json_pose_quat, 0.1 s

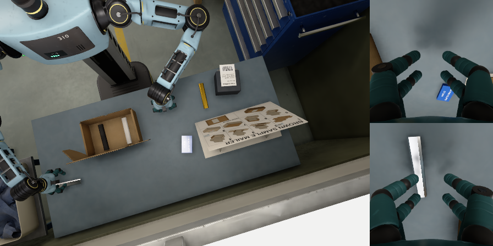R 573 -292 74, 0 0 -100, -99 12 1, 37, tips 18 -27 131, 19 27 131, -19 27 131, -19 -27 131. L 373 287 118, 1 0 -100, 4 100 0, 32, tips 19 24 131, 19 -24 131, -19 -24 131, -19 24 131. Base. Camera 601 321 1110, -12 4 -99, 28 96 0
{"right": {"position": [0.573, -0.292, 0.074], "rotation": [0.000, 0.663, -0.748, -0.003], "gripper": 0.037, "thumb": [0.018, -0.027, 0.131], "index": [0.019, 0.027, 0.131], "middle": [-0.019, 0.027, 0.131], "ring": [-0.019, -0.027, 0.131]}, "left": {"position": [0.373, 0.287, 0.118], "rotation": [0.003, 0.021, 1.000, -0.002], "gripper": 0.032, "thumb": [0.019, 0.024, 0.131], "index": [0.019, -0.024, 0.131], "middle": [-0.019, -0.024, 0.131], "ring": [-0.019, 0.024, 0.131]}, "base": [0.000, 0.000, 0.000]}

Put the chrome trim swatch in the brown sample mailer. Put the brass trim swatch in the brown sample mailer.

{"right": {"position": [0.596, -0.294, 0.047], "rotation": [-0.001, 0.683, -0.731, 0.000], "thumb": [0.018, -0.026, 0.131], "index": [0.019, 0.026, 0.131], "middle": [-0.019, 0.026, 0.131], "ring": [-0.019, -0.026, 0.131]}, "left": {"position": [0.371, 0.355, 0.115], "rotation": [0.003, 0.025, 1.000, 0.002], "gripper": 0.034, "thumb": [0.019, 0.025, 0.131], "index": [0.019, -0.025, 0.131], "ring": [-0.019, 0.025, 0.131]}}
